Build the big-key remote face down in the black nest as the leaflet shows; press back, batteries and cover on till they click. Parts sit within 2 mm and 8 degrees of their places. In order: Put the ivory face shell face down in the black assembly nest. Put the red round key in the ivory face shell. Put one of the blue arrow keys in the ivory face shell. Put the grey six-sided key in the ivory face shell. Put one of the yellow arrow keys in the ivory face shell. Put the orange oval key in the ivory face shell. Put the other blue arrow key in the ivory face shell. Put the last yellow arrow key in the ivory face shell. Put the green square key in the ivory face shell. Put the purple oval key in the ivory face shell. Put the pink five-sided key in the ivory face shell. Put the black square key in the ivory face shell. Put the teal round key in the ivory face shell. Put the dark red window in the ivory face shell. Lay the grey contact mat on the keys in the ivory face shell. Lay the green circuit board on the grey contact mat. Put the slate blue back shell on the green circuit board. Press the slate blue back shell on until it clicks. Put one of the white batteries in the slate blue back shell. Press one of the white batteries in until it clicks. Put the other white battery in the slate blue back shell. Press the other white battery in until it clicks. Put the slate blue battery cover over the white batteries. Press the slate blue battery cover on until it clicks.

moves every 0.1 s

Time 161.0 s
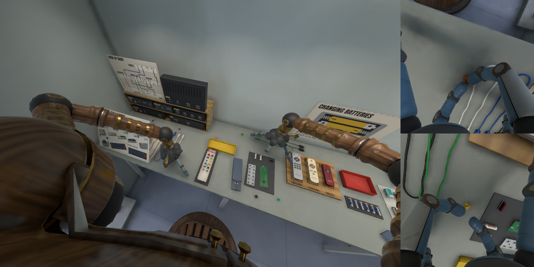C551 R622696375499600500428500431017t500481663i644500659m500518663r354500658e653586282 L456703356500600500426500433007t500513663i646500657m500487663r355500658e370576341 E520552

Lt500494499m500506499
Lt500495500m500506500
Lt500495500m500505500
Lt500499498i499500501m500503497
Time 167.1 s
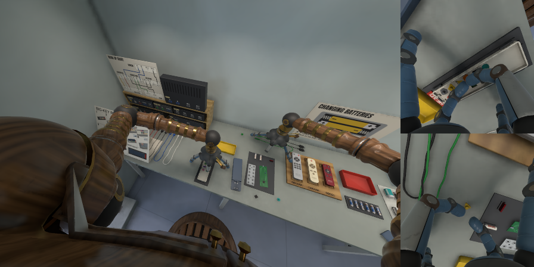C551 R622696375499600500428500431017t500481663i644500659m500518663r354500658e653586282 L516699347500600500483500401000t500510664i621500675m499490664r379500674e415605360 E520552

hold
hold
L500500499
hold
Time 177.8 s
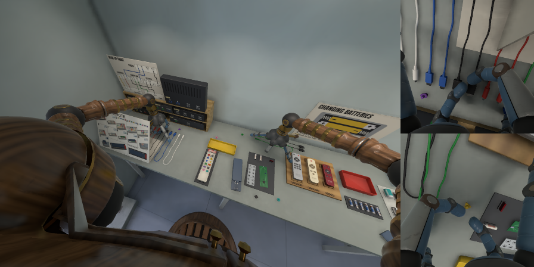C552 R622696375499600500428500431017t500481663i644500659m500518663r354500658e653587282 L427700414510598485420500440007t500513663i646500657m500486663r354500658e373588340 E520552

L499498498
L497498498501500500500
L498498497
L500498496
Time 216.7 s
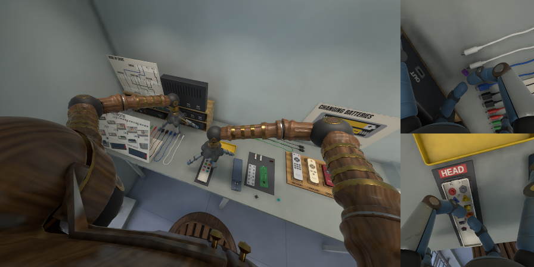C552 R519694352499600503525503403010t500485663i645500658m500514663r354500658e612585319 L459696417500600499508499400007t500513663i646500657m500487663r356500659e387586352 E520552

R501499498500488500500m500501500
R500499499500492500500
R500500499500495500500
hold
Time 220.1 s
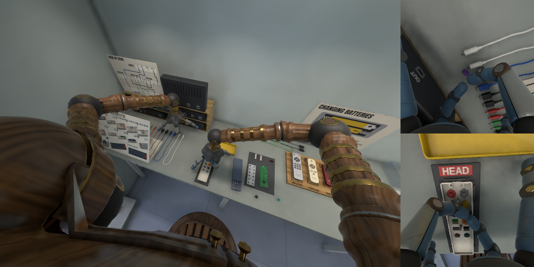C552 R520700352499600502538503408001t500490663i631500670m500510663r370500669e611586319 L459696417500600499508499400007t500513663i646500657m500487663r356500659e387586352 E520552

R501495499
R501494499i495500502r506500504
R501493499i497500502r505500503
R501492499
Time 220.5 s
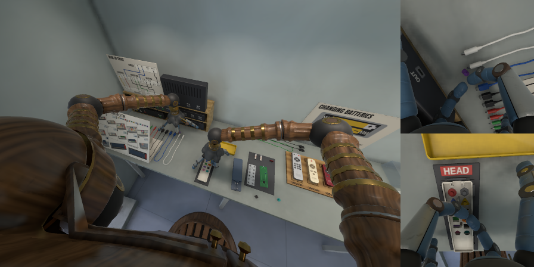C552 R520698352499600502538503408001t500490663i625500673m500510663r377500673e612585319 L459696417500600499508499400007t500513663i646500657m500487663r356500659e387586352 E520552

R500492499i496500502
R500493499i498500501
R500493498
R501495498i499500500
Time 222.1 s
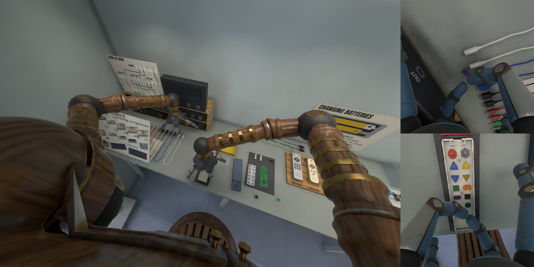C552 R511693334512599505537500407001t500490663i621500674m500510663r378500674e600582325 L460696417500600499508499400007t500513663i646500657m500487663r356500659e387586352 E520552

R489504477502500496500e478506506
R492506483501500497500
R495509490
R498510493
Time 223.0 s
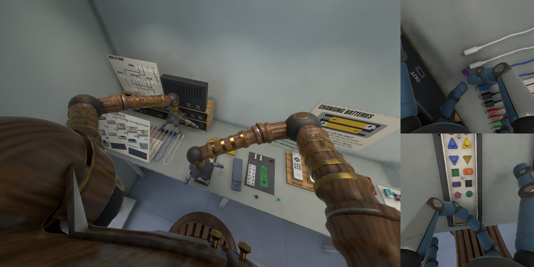C552 R508697327516599506537500407001t500490663i621500674m500510663r378500674e592586327 L460696417500600499508499400007t500513663i646500657m500487663r356500659e387586352 E520552

R499502500
R500502499
R500502499501500500500
hold
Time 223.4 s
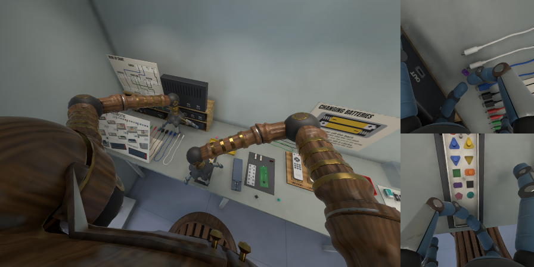C552 R508698328516599507538501408001t500490663i621500674m500510663r378500674e591586327 L460696417500600499508499400007t500513663i646500657m500487663r356500659e387586352 E520552

hold
R501500498
hold
hold
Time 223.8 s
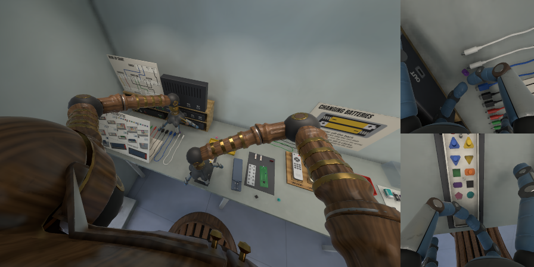C552 R508698328516598507538501408000t500490663i621500674m500510663r378500674e591586327 L460696417500600499508499400007t500513663i646500657m500487663r356500659e387586352 E520552

hold
hold
hold
hold
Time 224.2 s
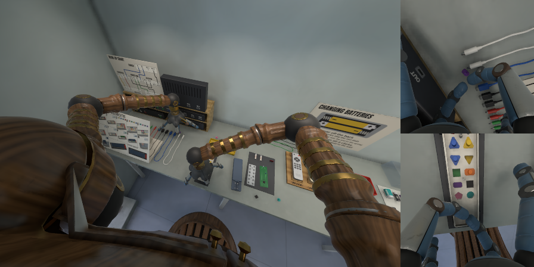C552 R508698328516598507538501408000t500491663i621500674m500509663r378500674e591586327 L460696417500600499508499400007t500513663i646500657m500487663r356500659e387586352 E520552

hold
Rt500502499m500497498
Rt500501500m500499500
Rt500499500m500501500
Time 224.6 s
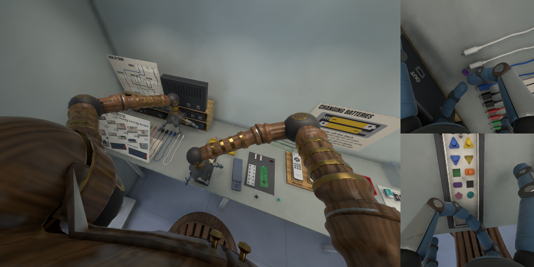C552 R508698328516598507538501408000t500491663i621500674m500509663r378500674e591586327 L460696417500600499508499400007t500513663i646500657m500487663r356500659e387586352 E520552

Rt500498500m500502500
Rt500497500m500503500
Rt500495500i506500497m500505500r494500497
Rt500493500i514500491m500507500r485500491
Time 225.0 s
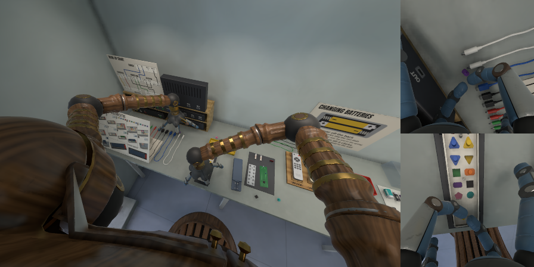C552 R508698328516598507538501408006t500487663i624500673m500513662r376500673e591586327 L460696417500600499508499400007t500513663i646500657m500487663r356500659e387586352 E520552

Ri516500490r484500489
Ri517500488r485500489
Ri512500491r489500491
Ri508500493r492500494
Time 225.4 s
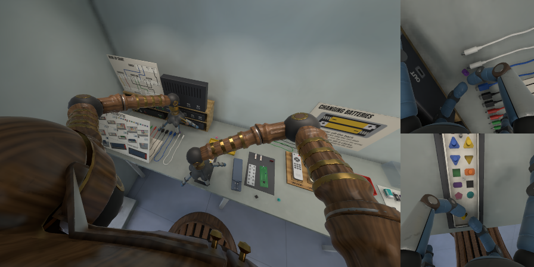C552 R508698328516598507538501408016t500482663i642500661m500517663r358500661e591586327 L460696417500600499508499400007t500513663i646500657m500487663r356500659e387586352 E520552

Ri505500496r495500496
hold
R501497499r499500499
R500495499500500501500
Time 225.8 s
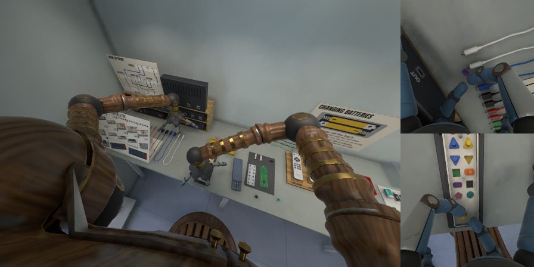C552 R508698328516599507538501408016t500482663i646500657m500517663r354500658e592586327 L460696417500600499508499400007t500513663i646500657m500487663r356500659e387586352 E520552

R499493499499500503500
R499491499497500506500
R500490499496500509500
R501491499496500509500
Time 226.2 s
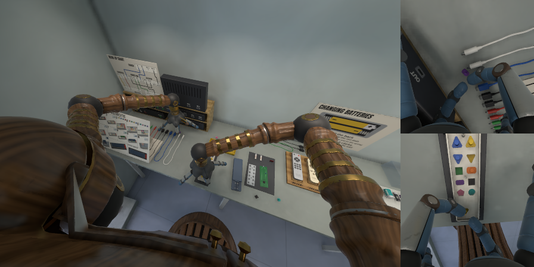C552 R507694327506600503538500408016t500482663i646500658m500517663r354500657e598586325 L460696417500600499508499400007t500513663i646500657m500487663r356500659e388586352 E520552

R501493499497500507500
R500495499499500505500
hold
hold
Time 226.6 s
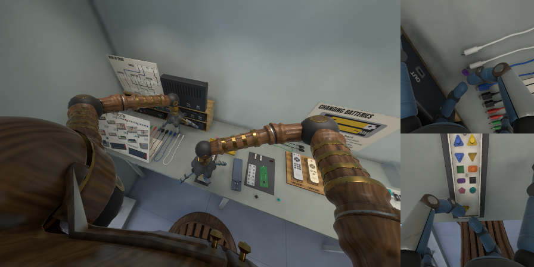C552 R506693327500600501538501408016t500482663i646500658m500517663r354500657e604586323 L459696417500600499508499400007t500513663i646500657m500487663r356500659e387586352 E520552

hold
hold
R500503498499502500500
R499506497499503500500
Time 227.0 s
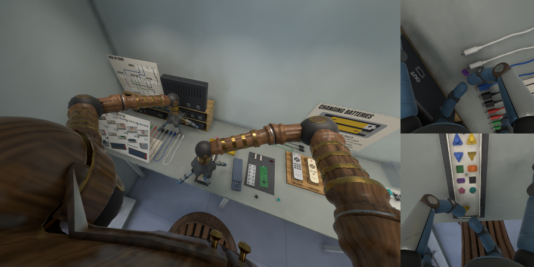C552 R506694327500600500536500407016t500482663i646500658m500517663r354500657e604586322 L459696417500600499508499400007t500513663i646500657m500487663r356500659e387586352 E520552

R498507497499503500500
R498507497500503500500
R499507497
R500507498500501501500
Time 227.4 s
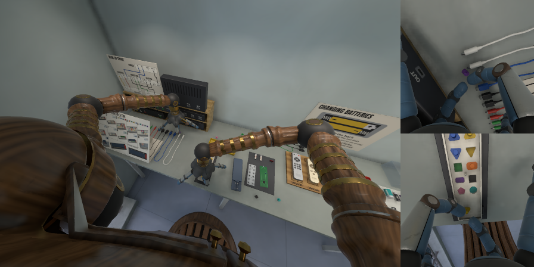C552 R505697326500600500533500406016t500482663i646500658m500517663r354500657e603589322 L460696417500600499508499400007t500513663i646500657m500487663r356500659e387586352 E520552

R500506499
R501505499
R501504499
R500503499
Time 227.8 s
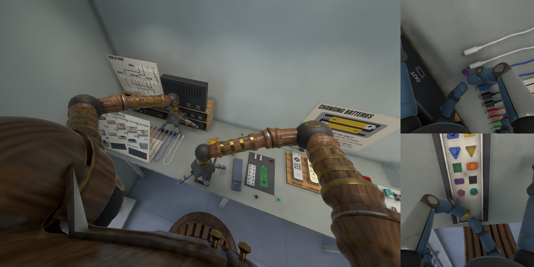C552 R505700327499600499533499406016t500482663i646500658m500517663r354500657e603591321 L460696417500600499508499400007t500513663i646500657m500487663r356500659e387586352 E520552

hold
hold
Rt500503499m500498500
Rt500505499m500495500
R501500499t500505500
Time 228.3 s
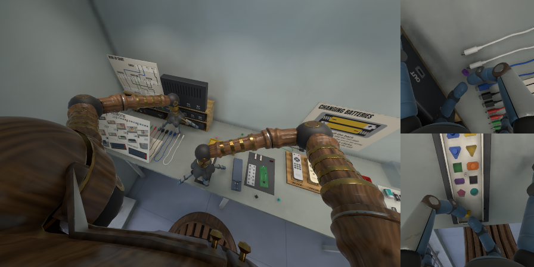C552 R505700327499600499533500406010t500485662i646500658m500515663r354500657e603592321 L460696417500600499508499400007t500513663i646500657m500487663r356500659e387586352 E520552

Rt500505500m500495500
Rt500504500m500495500
Rt500505500m500495500
Rt500501499m500498498
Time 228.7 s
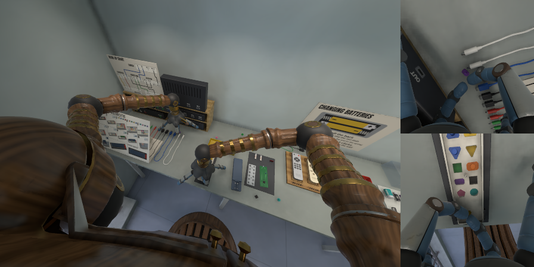C552 R505700327499600499533500406001t500490663i646500658m500511664r354500657e603592321 L460696417500600499508499400007t500513663i646500657m500487663r356500659e387586352 E520552

Rt500502498i495500504m500496496r505500504
Rt500502497i493500506r507500506
Rt500503497i492500506m500496497r508500506
Rt500503498i492500506m500496498r508500506
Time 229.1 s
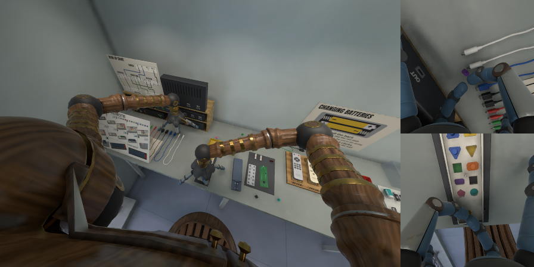C552 R505700327499600499533500406000t500490662i639500663m500510662r361500663e603592321 L460696417500600499508499400007t500513663i646500657m500487663r356500659e387586352 E520552

Ri492500506r508500506
Ri492500505r508500505
Ri492500505r508500505
Ri492500505r508500505
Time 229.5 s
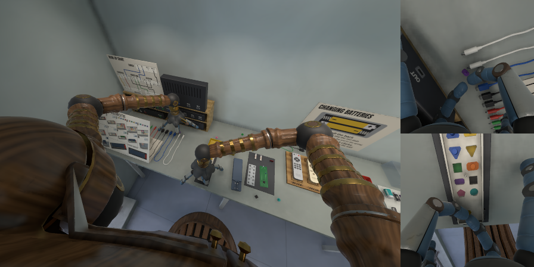C552 R505700327499600499533500406000t500490662i629500670m500509662r371500670e603592321 L460696417500600499508499400007t500513663i646500657m500487663r356500659e387586352 E520552

Ri493500504r507500504
Ri493500504r507500504
hold
R501499498
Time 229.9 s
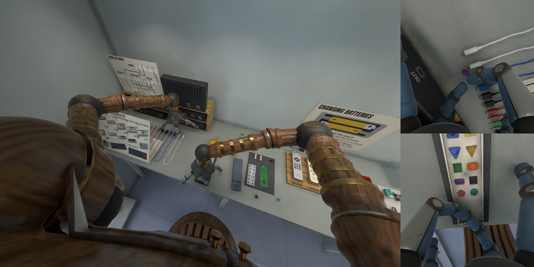C552 R505700327499600499533500406000t500491662i622500674m500509662r378500674e603592321 L460696417500600499508499400007t500513663i646500657m500487663r356500659e387586352 E520552

R500497498
R500495499
R500493499e498494503
R501492499
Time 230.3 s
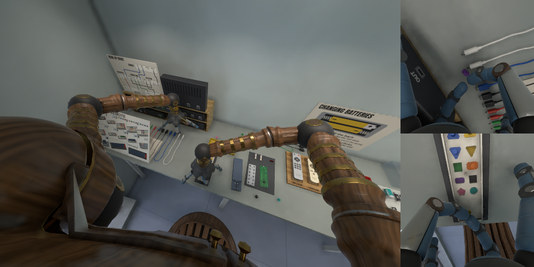C552 R505697326499600499533500406000t500491662i622500674m500509662r378500674e603590322 L459696417500600499508499400007t500513663i646500657m500487663r356500659e387586352 E520552

R500492499
R500491500
R501492499
R501493498
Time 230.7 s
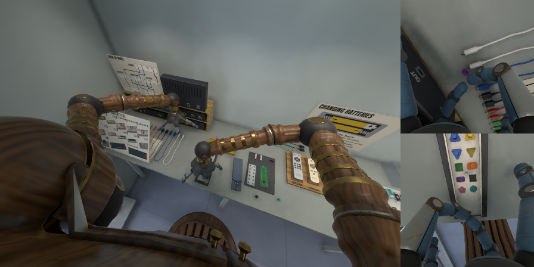C552 R505694327499600499533500406000t500491662i622500674m500509662r378500674e603587322 L460696417500600499508499400007t500513663i646500657m500487663r356500659e387586352 E520552

R501494498
R500496499
R500498499
hold
hold
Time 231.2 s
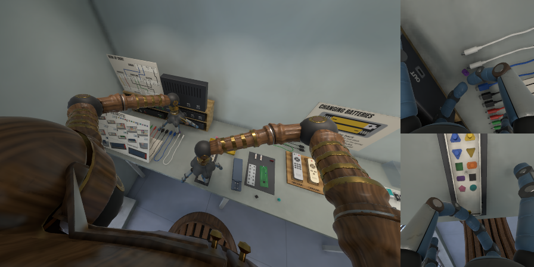C552 R505693327499600499533500406000t500491662i622500674m500509662r378500674e603587322 L460696417500600499508499400007t500513663i646500657m500487663r356500659e387586352 E520552

R506499508
R511499517
R516500525500499500500
R518500529
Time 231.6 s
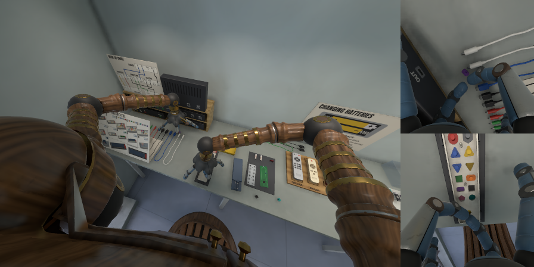C552 R509693333499600499534499406000t500491662i622500674m500509662r378500674e606585322 L460696417500600499508499400007t500513663i646500657m500487663r356500659e387586352 E520552

R518499531500499500500e508492498
R517499529501499500500
R515499525501499500500
R512501520501499500500
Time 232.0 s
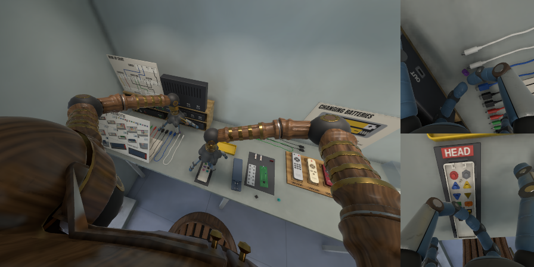C552 R516693346500600499535499406000t500491662i622500674m500509662r378500674e610583320 L459696417500600499508499400007t500513663i646500657m500487663r356500659e387586352 E520552

R509504514
R507507508
R504511504
R502512502
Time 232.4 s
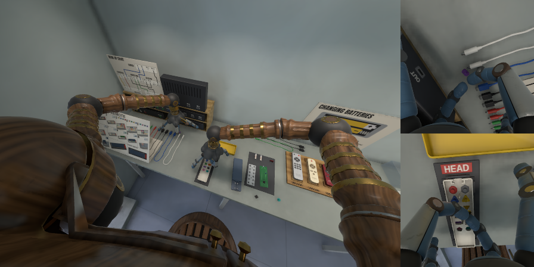C552 R519697351500600499536500407000t500491662i622500674m500509662r378500674e610585320 L459696417500600499508499400007t500513663i646500657m500487663r356500659e387586352 E520552

R500507500500499500500
hold
hold
hold
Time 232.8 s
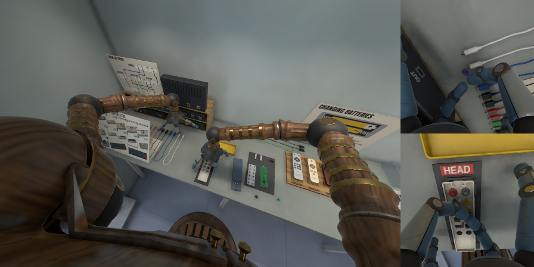C552 R519699352500600499536499407000t500491662i622500674m500509662r378500674e610586320 L459696417500600499508499400007t500513663i646500657m500487663r356500659e387586352 E520552

R502500499
R502501499
R501501499
R500501498
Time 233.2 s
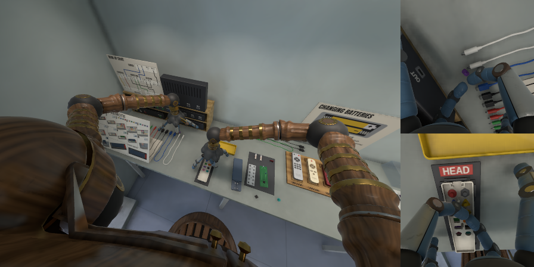C552 R520699352500600499536499407000t500491662i622500674m500509662r378500674e610586320 L459696417500600499508499400007t500513663i646500657m500487663r356500659e387586352 E520552

R500502498
hold
R501501499
R501501499
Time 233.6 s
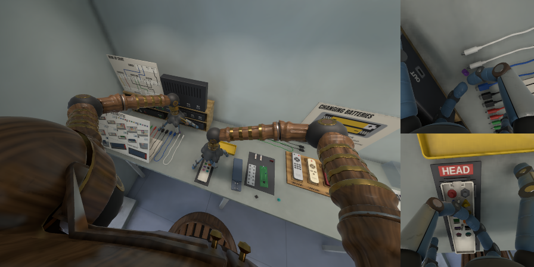C552 R519700352500600499536499407000t500491662i622500674m500509662r378500674e610587320 L459696417500600499508499400007t500513663i646500657m500487663r356500659e387586352 E520552

R501501499
hold
hold
hold
hold
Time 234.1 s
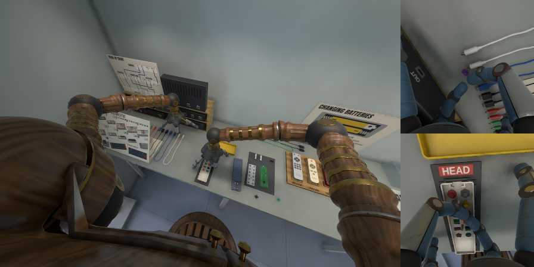C552 R520700352500600499536499407000t500491662i622500674m499509662r378500674e610587320 L459696417500600499508499400007t500513663i646500657m500487663r356500659e387586352 E520552

R500501499500498500500e497498502
R500501499500496500500
hold
R501500499
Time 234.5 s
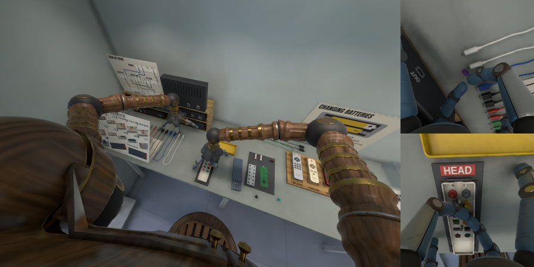C552 R520701352500600499540499408000t500491662i622500674m499509662r378500674e609586320 L459696417500600499508499400007t500513663i646500657m500487663r356500659e387586352 E520552

hold
hold
hold
Rt500501499m501498498
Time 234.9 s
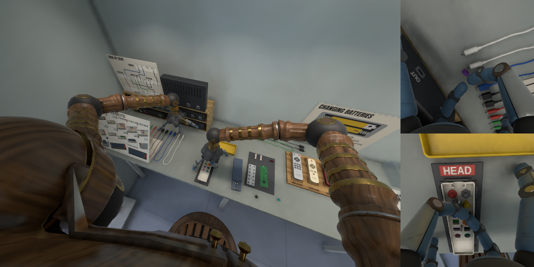C552 R520701352500600499540499408000t500491662i622500674m499509662r378500674e609586320 L459696417500600499508499400007t500513663i646500657m500487663r356500659e387586352 E520552

Rt500499500m500499500
Rm500501500
Rt500498500m500502500
Rt500498500i503500498m500503500r497500498
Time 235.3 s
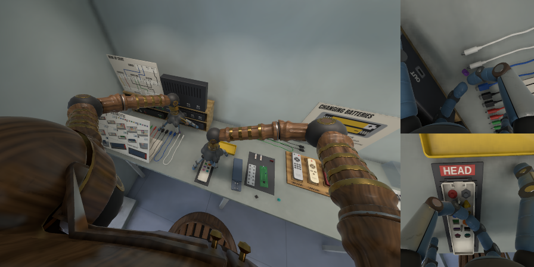C552 R519701352500600499540499408001t500489662i622500674m499510662r378500674e609586320 L459696417500600499508499400007t500513663i646500657m500487663r356500659e387586352 E520552

Ri506500497r494500497
Rm500503501
hold
Rm500503501
R500498498
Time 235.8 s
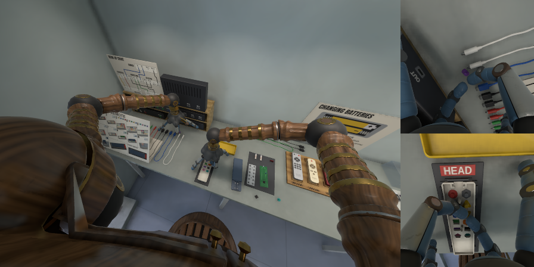C552 R519701352500600499540499408003t500488662i628500671m499511661r372500671e609586320 L459696417500600499508499400007t500513663i646500657m500487663r356500659e387586352 E520552

R501495498500499500500m501503502
R501490499i505500497m501501501r495500497
R501486499t500499501i511500492r489500492
R501483499i514500490r486500490
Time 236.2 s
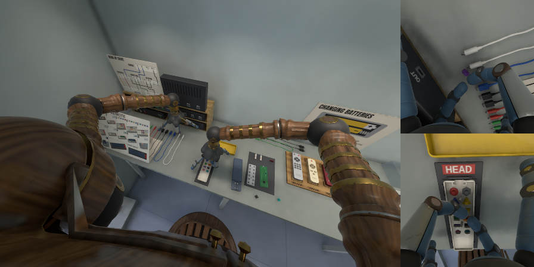C552 R519697352500600499541499409006t500488662i632500669m500514663r368500668e610584320 L459696417500600499508499400007t500513663i646500657m500487663r356500659e387586352 E520552

R501486499i512500491r488500491
R500492499i508500493r492500493
Ri505500496r495500496
hold
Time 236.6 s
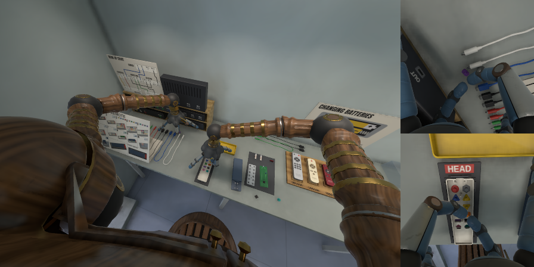C552 R519693352500600499540499409006t500487663i644500659m500513663r356500659e611582320 L459696417500600499508499400007t500513663i646500657m500487663r356500659e387586352 E520552

hold
R506498502501503500500t500499500m500501500
R513495506501507500500t500497500m500503500
R519493511500511500500
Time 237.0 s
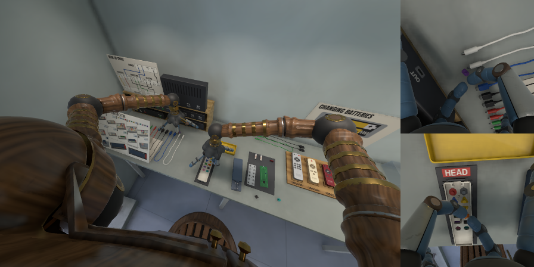C552 R522692353500600500536500407008t500486663i646500658m500514663r354500658e613582319 L460696417500600499508499400007t500513663i646500657m500487663r356500659e387586352 E520552

R523493515500513500500t500497500e512495495
R526495518500515500500
R527497520501516500500
R529498521501517500500
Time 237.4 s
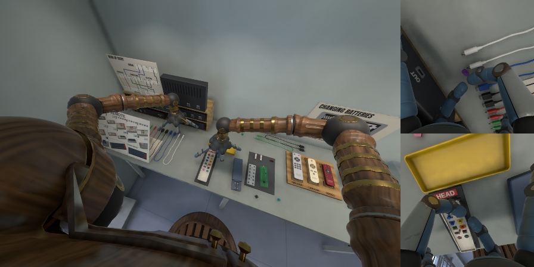C552 R533690361500600500514500401013t500483663i646500658m500516663r354500658e619580316 L459696417500600499508499400007t500513663i646500657m500487663r356500659e387586352 E520552

R529498522500517500500
R530499523500516500500e507500495
R530500523500516500500
R530499523501517499500
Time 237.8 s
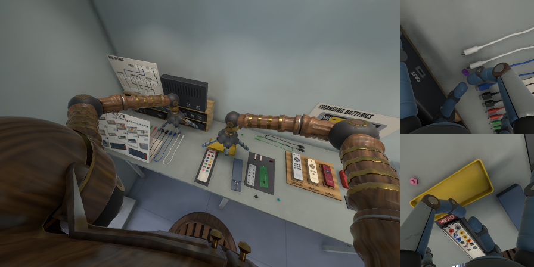C552 R545691372499600500489500401013t500483663i646500658m500516663r354500658e623581313 L459696417500600499508499400007t500513663i646500657m500487663r356500659e387586352 E520552

R529499523501517499500
R528499524501516500500e501503499
R528500525500516500500e499503500
R529500525500517500500e498504501
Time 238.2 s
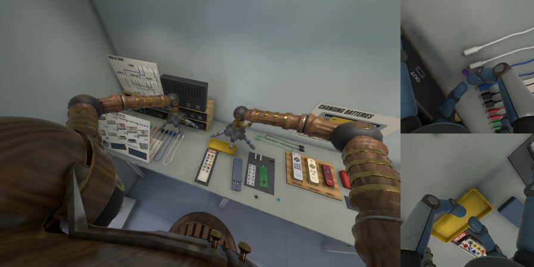C552 R558691383500600500464500407013t500483663i646500658m500516663r354500658e625582312 L459696417500600499508499400007t500513663i646500657m500487663r356500659e387586352 E520552

R529500525501517500500e497505501
R529500526501516499500e494505503
R529500527501516499500e491506505
R529500528501516500500e489507506
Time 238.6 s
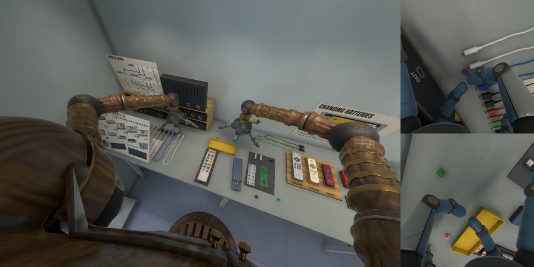C552 R570691395500600500441500419013t500483663i646500658m500516663r354500658e623583312 L459696416500600499508499400007t500513663i646500657m500487663r356500659e387586352 E520552

R528500528501516500500e486506507
R526506526501512500500e482510508
R523512523501508499500e479513509
R517513517501505499500
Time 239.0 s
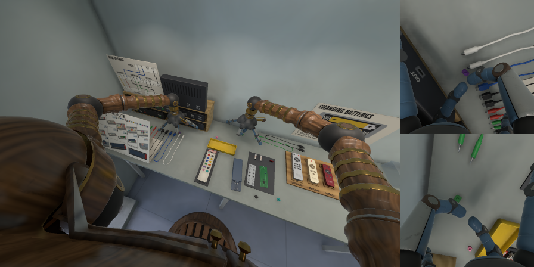C552 R582694407500600499427499432013t500483663i646500658m500516663r354500658e617587315 L459696417500600499508499400007t500513663i646500657m500487663r356500659e387586352 E520552

R511510512501503499500
R506504505
R502501500
R501499499501500500500
